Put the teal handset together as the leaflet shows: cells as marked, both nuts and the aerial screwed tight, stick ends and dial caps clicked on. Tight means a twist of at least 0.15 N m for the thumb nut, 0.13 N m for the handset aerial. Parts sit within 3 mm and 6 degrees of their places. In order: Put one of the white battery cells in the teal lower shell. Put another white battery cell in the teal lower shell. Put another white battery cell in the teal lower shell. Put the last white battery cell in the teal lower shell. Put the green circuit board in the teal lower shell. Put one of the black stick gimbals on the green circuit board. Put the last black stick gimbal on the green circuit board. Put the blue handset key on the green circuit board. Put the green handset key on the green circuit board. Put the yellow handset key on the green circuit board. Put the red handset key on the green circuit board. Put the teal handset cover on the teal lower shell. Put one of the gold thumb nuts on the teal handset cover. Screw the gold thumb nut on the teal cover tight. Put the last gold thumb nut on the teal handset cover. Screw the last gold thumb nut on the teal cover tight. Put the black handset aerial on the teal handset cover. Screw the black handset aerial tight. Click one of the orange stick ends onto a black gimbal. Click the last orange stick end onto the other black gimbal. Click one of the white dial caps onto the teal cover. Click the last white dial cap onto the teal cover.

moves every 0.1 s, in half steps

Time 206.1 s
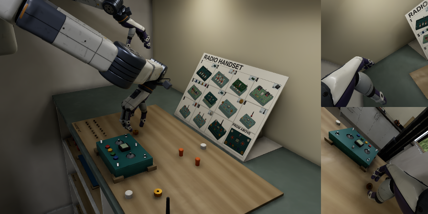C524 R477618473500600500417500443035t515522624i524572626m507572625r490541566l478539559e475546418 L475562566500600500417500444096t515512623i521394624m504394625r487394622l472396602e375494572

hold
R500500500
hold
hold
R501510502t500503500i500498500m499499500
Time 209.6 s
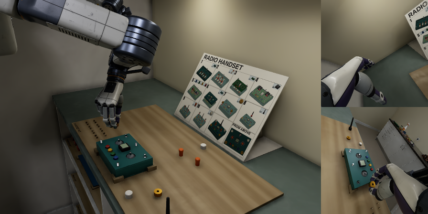C524 R459604452500600501475501403014t515532624i524562625m506559625r490542557l478541552e487529407 L474562566500600500417500444096t515512623i521394624m504394625r487394622l472396602e375494572

R436506420498426501500r500501499l500501499e510476497
R452514441499444502500e504488505
R474518466499468502500e502490514
R489516484498486501500e500494515
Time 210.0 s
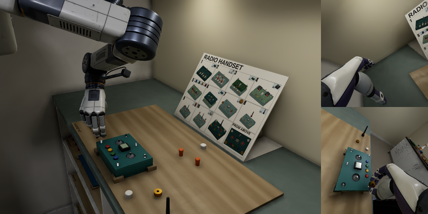C524 R451607441500600501507501400014t515532624i524562625m506559625r490543556l478542551e488525407 L474562566500600500417500444096t515512623i521394624m504394625r487394622l472396602e375494572

R496514495e499500511
R500508500
R501504502
R500502500
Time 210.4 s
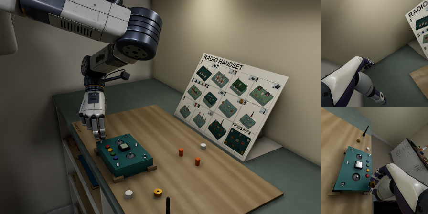C524 R451608441500600500509500400014t515532624i524562625m506559625r490543556l478542551e488525408 L474562566500600500417500444096t515512623i521394624m504394625r487394622l472396602e375494572

hold
R500502500
hold
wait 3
R498502501
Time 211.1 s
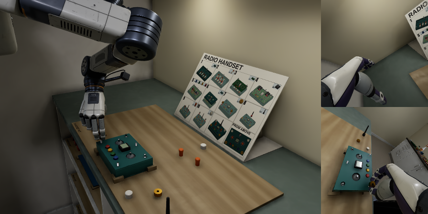C524 R451609441500600500509500400014t515532624i524562625m506559625r490543556l478542551e488525408 L474562566500600500417500444096t515512623i521394624m504394625r487394622l472396602e375494572

R498506501
R498508501
R498508501
R500508500
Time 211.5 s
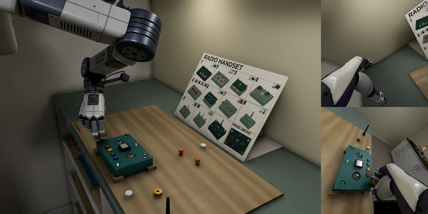C524 R451610441500600500509500400014t515532624i524562625m506559625r490543556l478542551e487526409 L474562566500600500417500444096t515512623i521394624m504394625r487394622l472396602e375494572

R500510500
R500512500
R500510500
R500506500
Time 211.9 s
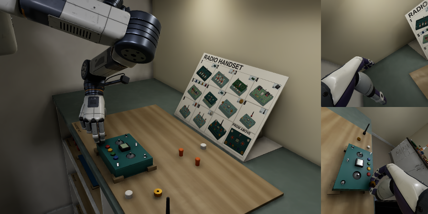C524 R451612441500600500509500400014t515532624i524562625m506559625r490543556l478542551e487527409 L474562566500600500417500444096t515512623i521394624m504394625r487394622l472396602e375494572

R500504500
R500500500
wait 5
R502502499500514500500
R502502499500530500500
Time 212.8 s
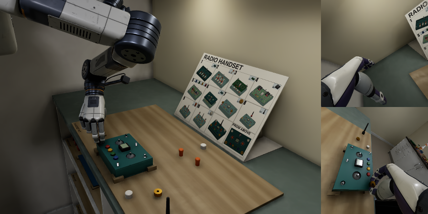C524 R451612441500600500507500400014t515532624i524562625m506559625r490543556l478542551e487527409 L474562566500600500417500444096t515512623i521394624m504394625r487394622l472396602e375494572

R502502499500558500500
R502502499500580500500
R502502499500602500500
R502502499500612500500
